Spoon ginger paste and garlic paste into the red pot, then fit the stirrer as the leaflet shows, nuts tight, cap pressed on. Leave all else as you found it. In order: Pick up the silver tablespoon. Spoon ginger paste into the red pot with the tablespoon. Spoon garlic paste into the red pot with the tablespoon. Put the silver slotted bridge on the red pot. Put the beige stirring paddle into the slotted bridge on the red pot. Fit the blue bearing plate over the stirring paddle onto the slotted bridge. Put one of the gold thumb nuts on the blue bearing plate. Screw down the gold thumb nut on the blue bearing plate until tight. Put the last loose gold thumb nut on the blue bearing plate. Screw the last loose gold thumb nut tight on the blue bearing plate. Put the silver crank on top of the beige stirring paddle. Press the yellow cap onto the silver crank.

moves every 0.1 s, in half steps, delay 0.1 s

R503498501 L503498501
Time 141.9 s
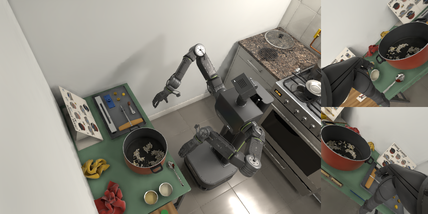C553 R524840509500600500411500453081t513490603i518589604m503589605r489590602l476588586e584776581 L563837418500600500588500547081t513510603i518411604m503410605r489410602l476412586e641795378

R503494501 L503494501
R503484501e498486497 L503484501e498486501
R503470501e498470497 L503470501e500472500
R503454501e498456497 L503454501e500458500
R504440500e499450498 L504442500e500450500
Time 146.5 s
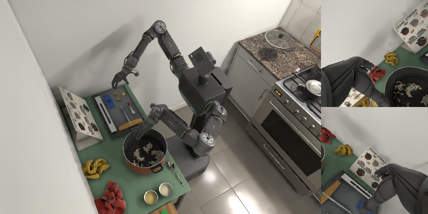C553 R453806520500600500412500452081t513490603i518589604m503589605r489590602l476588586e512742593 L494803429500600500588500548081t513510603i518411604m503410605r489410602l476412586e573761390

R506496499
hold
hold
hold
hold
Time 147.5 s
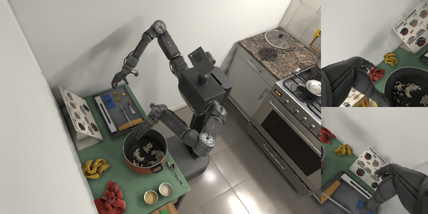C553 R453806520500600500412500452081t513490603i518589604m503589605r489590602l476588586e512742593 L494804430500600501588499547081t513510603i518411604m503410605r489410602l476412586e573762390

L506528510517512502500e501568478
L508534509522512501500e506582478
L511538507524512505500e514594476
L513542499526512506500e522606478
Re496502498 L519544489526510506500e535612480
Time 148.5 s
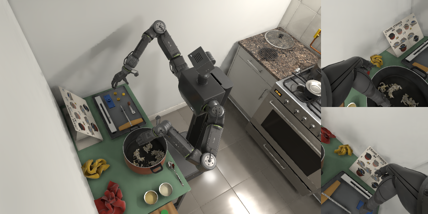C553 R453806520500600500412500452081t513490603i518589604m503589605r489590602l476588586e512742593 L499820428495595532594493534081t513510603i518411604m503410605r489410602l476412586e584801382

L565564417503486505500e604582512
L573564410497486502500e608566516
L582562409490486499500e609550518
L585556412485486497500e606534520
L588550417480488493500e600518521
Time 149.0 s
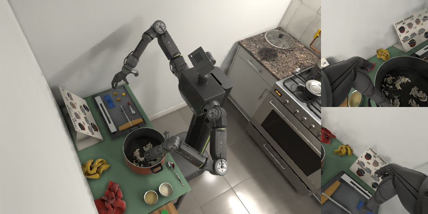C553 R453806519500600500412500452081t513490603i518589604m503589605r489590602l476588586e512742593 L512833410489594533590496543081t513510603i518411604m503410605r489410602l476412586e606817384

L587542422476490491500e593504521
L585534431475492489500e582494518
L578526439474494487500e571488515
L571520450474498487500e560484512
L561514458477500488500e550480511
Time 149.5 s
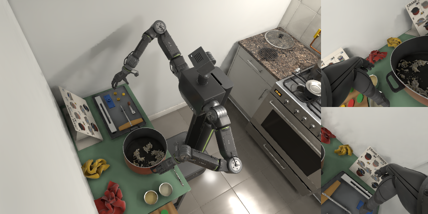C553 R453806519500600500412500452081t513490603i518589604m503589605r489590602l476588586e512742593 L530842393492598517587499549081t513510603i518411604m503410605r489410602l476412586e627818388

L550510467480502489500e539480508
L541504474483502491500
L529502483486502492500
L519500489490502494500
L511500496
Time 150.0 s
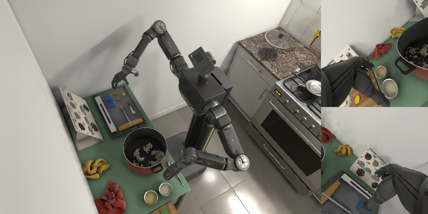C553 R453806519500600500412500452081t513490603i518589604m503589605r489590602l476588586e512742593 L540844385498600503587500549081t513510603i518411604m503410605r489410602l476412586e635814389

L506498499
hold
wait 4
L504498502
hold
hold
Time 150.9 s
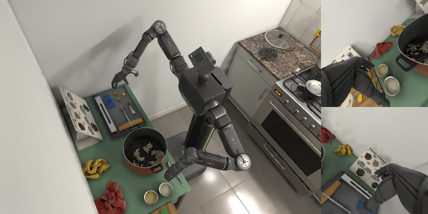C553 R453806519500600500412500452081t513490603i518589604m503589605r489590602l476588586e512742593 L541844384500600500588500548081t513510603i518411604m503410605r489410602l476412586e636813389

hold
L506506503m500501500r500501500
L522536515t500494501i500506501m500506500r500506500l500504502e526498513
L544572528t500489501i500511501m500512500r500512500l500509504e548520535
L560598540t500489501i500513501m500512500r500512500e563542558
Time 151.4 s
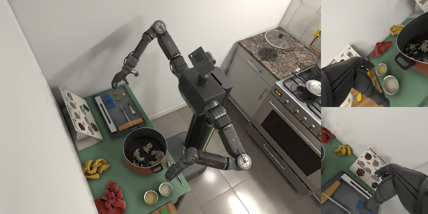C553 R453806519500600500412500452081t513490603i518589604m503589605r489590602l476588586e512742593 L543847385500600500588500548080t513507604i518415605m503414605r490414602l476414587e638813390

L568606542t500488500i500511500m500512500r500512500e566558575
L565606541t500488500i500511500m500512500r500512500l501507502e562552580
L561598539t500489500i500510500m500511500r500510500l501511502e555542577
L548576532499498498500t500491500i500504500m500503500r500506500e541528559
L535550524t500499500m500501500r500501500l500504501
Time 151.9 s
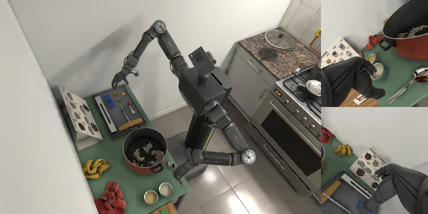C553 R453806519500600500412500452081t513490603i518589604m503589605r489590602l476588586e512742593 L556869393500600500588500548044t513489605i518433606m503433605r490432602l477429591e651823405

L519526512t500498500i500503500m500502500r500501500l500502500
L508510507t501486498i500510499m500506499
Lt500499500i500502500m500502500
hold
hold
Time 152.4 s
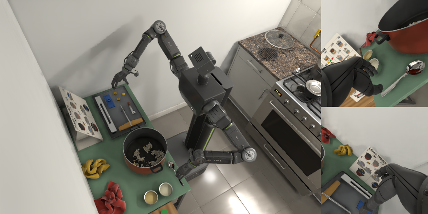C553 R453806519500600500412500452081t513490603i518589604m503589605r489590602l476588586e512742593 L559874395500600500587500549032t513482604i518438605m503436605r490434602l477432592e655825410

Li500498500
hold
hold
L496530509t500495500i500505500m500505500r500505500l500506500
L491560517t500490498i500505499m500503499r500506500
L487582521t500498500i500502500m500502500r500502500l500502500
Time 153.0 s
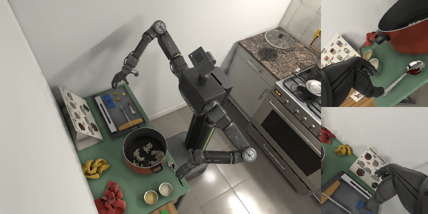C553 R453806519500600500412500452081t513490603i518589604m503589605r489590602l476588586e512742593 L559875395500600500587500549038t513486605i518436606m503436605r490435602l477433592e655826410

L486584520t500496500i500503500m500501500r500502500l500501500
L489578518t501487497i500508499m500505499
L492568514t500498500i500502500m500501500
L496560509t500503500i500498500m500501500
L498552504m500499501
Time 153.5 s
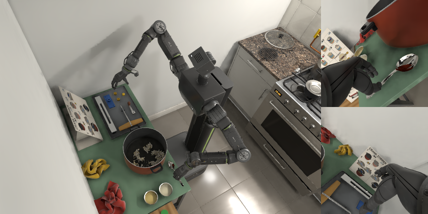C553 R453806519500600500412500452081t513490603i518589604m503589605r489590602l476588586e512742593 L556891399500600500587500549018t513473603i518444605m503441604r490439602l477437592e651836416

L498534501t500505501i500498500
L500516500
hold
hold
hold
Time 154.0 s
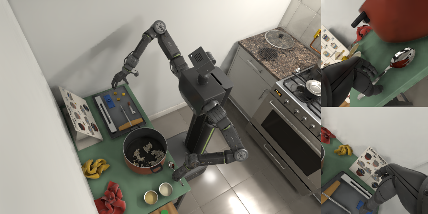C553 R453806519500600500412500452081t513490603i518589604m503589605r489590602l476588586e512742593 L555898399500600500587500549029t513482605i518440605m503440605r490439602l477437592e649839418

Lt501487500i501507501m500508501r500507500l500509500
Lt502480498i500514497m500512497
Lt502481498i500514496m500512496
Li499514495m500513495
Lt501490497i499513494m501511495
Li499512495m501510496
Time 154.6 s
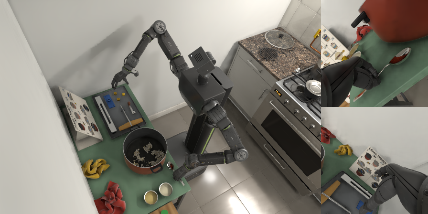C553 R453806519500600500412500452081t513490603i518589604m503589605r489590602l476588586e512742593 L555898399500600500587500549000t515464603i518454602m503453602r490446602l477446592e649839418

Lt501495498i499511494m500505498
Lt501496498i499509495m500502499
Li500508496
Lt501495498i500507497
hold
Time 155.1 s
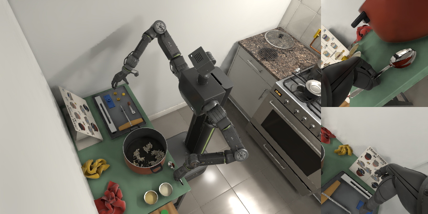C553 R453806519500600500412500452081t513490603i518589604m503589605r489590602l476588586e512742593 L556898399500600500587500549000t514466604i517459600m504461599r490446602l477446592e649839418

Li499506497
hold
hold
L503492501508500507500
L503484498519500512500
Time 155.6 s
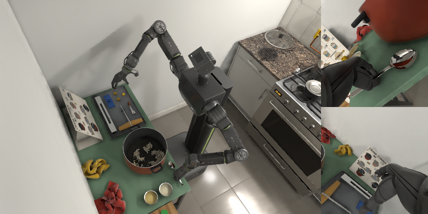C553 R453806519500600500412500452081t513490603i518589604m503589605r489590602l476588586e512742593 L556898399500600500587500549000t514467604i518459601m504461599r490446602l477446592e649839418

L502482496523498517500
L501482495523496517500
L502486496524492518500
L502486496527490519500
L507488496529486523500
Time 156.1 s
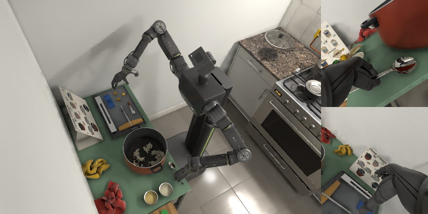C553 R453806519500600500412500452081t513490603i518589604m503589605r489590602l476588586e512742593 L555895399490598515586501551000t514467604i518459601m504461599r490446602l477446592e652834415

L509488495533484525500
L507490496534482527500
L507490496534482527500
L505492497530482524500
L505492497529484523500
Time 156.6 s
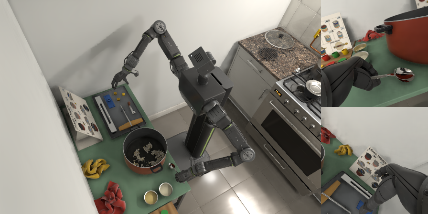C553 R453806519500600500412500452081t513490603i518589604m503589605r489590602l476588586e512742593 L556893399471589535580502560000t514467604i518459601m504461599r490446602l477446592e655827412

L503494498529484523500
L502494496525484520500
L505496497518488515500
hold
L503498501
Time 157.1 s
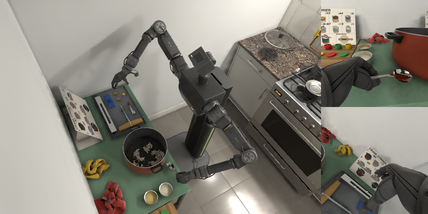C553 R453806519500600500412500452081t513490603i518589604m503589605r489590602l476588586e512742593 L556891398454575547572501570000t514467604i518459601m504461599r490446602l477446592e654819405

hold
hold
hold
Lr501513495l503512496
Lr501514494
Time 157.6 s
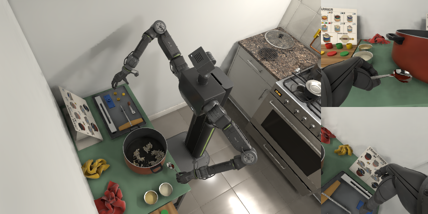C553 R453806519500600500412500452081t513490603i518589604m503589605r489590602l476588586e512742593 L556891398452574548571501570000t514467604i518459601m504461599r490446602l477446592e654817403

Lr501513494l503511496
Lr501512492l504510494
Lr501511492l504510494
Lr501511491l504509493
Lr501510490l503509492
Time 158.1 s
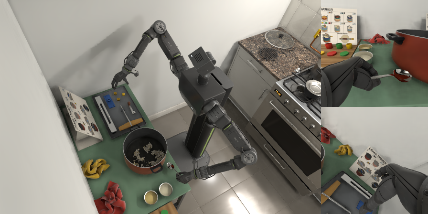C553 R453806519500600500412500452081t513490603i518589604m503589605r489590602l476588586e512742593 L556891398452574548571501570000t514467604i518459601m504461599r491467592l483464584e654817403

Lr501509490l503508492
Lr501508489l503507491
Lr501505491l503505493
Lr501503493l503503494
Lr500501494l502501495
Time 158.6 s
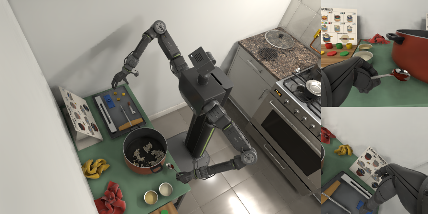C553 R453806519500600500412500452081t513490603i518589604m503589605r489590602l476588586e512742593 L556891398452574548571501570000t514467604i518459601m504461599r493480577l485476572e654817403

Lr500500495l502500496
Lr500500495l502500496
Lr500499495l502499496
Lr500499496l502499496
Lr499499496l501499496
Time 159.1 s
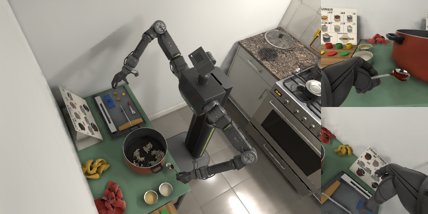C553 R453806519500600500412500452081t513490603i518589604m503589605r489590602l476588586e512742593 L556891398452574548571501570000t514467604i518459601m504461599r494480568l486477564e654817403

Lr499499496l501499496
Lr499499496l501499496
Lr499499496l501499496
L506492494494500501500r499499496l501499496
L514478480480496505500r499498496l500499496
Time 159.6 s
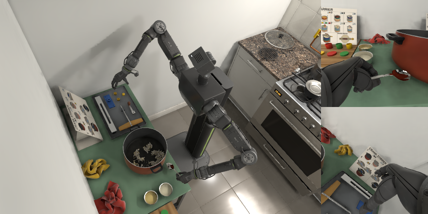C553 R453806519500600500412500452081t513490603i518589604m503589605r489590602l476588586e512742593 L556891398452574548571501570000t514467604i518459601m504461599r493479563l485476557e654817403

L522466466466494508500r499498496l500499496
L530458460459492509500r500498497l500498497
L533456453456492511500r500498497l500498497
L532458452453492511500r501497497l500498497
L527458447453492511500r501497497l500498497
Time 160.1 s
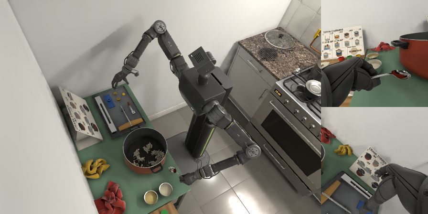C553 R453806520500600500412500452081t513490603i518589604m503589605r489590602l476588586e512742593 L560884390446580526568523570000t514467604i518459601m504461599r493476558l484473552e662821415

L519458445456492507500r501497497l500498497
L508460442460492502500r500497497l500498497
L493464439466492497500r498498497l500498497
L476466433473492490500r497498496l500498497
L454462425478492482500r497498496l499497498
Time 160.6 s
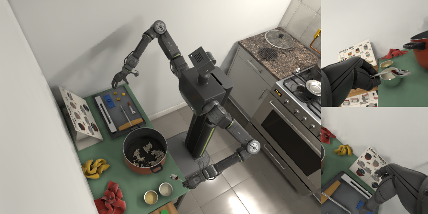C553 R453806519500600500412500452081t513490603i518589604m503589605r489590602l476588586e512742593 L562876377443582499563545563000t514467604i518459601m504461599r493472553l483470547e664826424

L439460417480492477500r497498496l499497498
L432456414481490474500r498497497
L429458421481492472500r500497498
L428460431480492470500r501496499
L424466444478496466500r501499500l501501502
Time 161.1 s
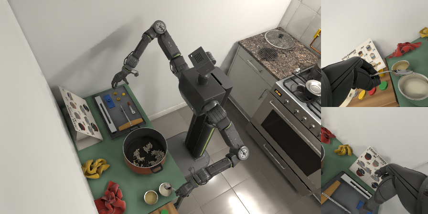C553 R453806519500600500412500452081t513490603i518589604m503589605r489590602l476588586e512742593 L549869359459590484568542560000t514467604i518459601m504461599r490469549l481467545e649839419

L420474453475496461500l501502502
L418480462474498459500r501501501l501502502
L422484469475498461500l502502502
L434486478478500466500l502501501
L453488486484500477500r500500499l502500499
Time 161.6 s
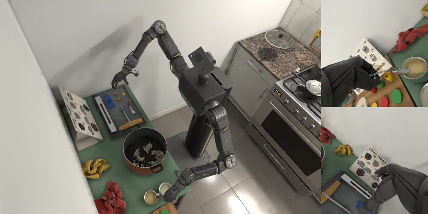C553 R453806519500600500412500452081t513490603i518589604m503589605r489590602l476588586e512742593 L533864349485593467577532555000t514467604i518459601m504461599r492469550l483470547e628842406

L471490494489500485500l500498497
hold
Ll499498498
L501500502500502500500l498498499
hold
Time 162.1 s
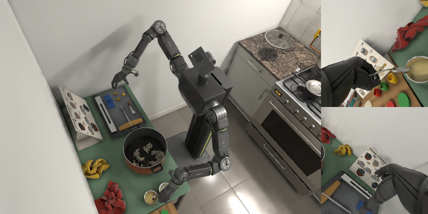C553 R453806519500600500412500452081t513490603i518589604m503589605r489590602l476588586e512742593 L528863348493592461579529554000t514467604i518459601m504461599r492469549l482468545e619842402

Ll499499501
Lr499499501l501500502
Ll502502503
L502502503l503502502
L497522506497500495500l503502501
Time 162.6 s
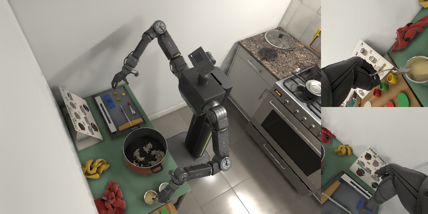C553 R453806519500600500412500452081t513490603i518589604m503589605r489590602l476588586e512742593 L528863348492592462580529553000t514467604i518459601m504461599r491468550l482468547e619842402

L493544511494498490500r500500499l503501499
L491556512493498488500l502500498
L493556511492500491500l500499497
L494548506496500498500l499498497
L497542502502500503500l497498498
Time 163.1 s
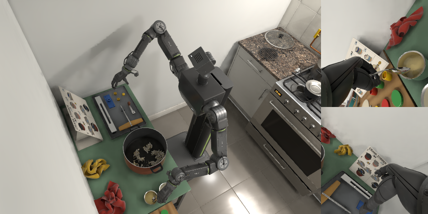C553 R453806519500600500412500452081t513490603i518589604m503589605r489590602l476588586e512742593 L526873349498591458581526552000t514467604i518459601m504461599r492468549l483469545e617845405

L503536498509500516500l497498499
L511532496516500528500l498499501
L516530496521500536500l500500503
L517528493522500538500r501500500l502501505
L513530495522500538500l503500504
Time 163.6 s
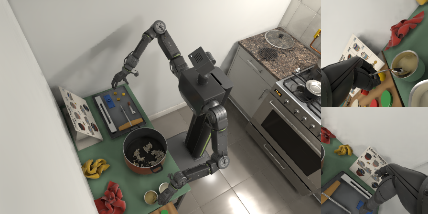C553 R453806519500600500412500452081t513490603i518589604m503589605r489590602l476588586e512742593 L527881349484593467577533555000t514467604i518459601m504461599r491468549l480468546e619847408

L511532496522500538500r501501500l503501503
L507532496522500538500l502500499
L503534498522500538500l501500497
L503536501522500538500r499500499l500500497
L501498502499500498500r499499500
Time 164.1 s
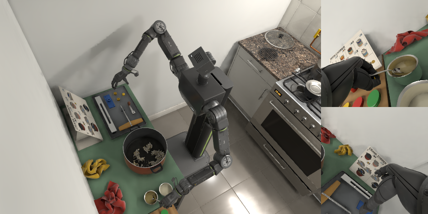C553 R453806519500600500412500452081t513490603i518589604m503589605r489590602l476588586e512742593 L527888349459590482567542561000t514467604i518459601m504461599r493469549l483468547e623847409

L503484501l499500498
Ll499500498
Ll499500498
hold
Ll501500500
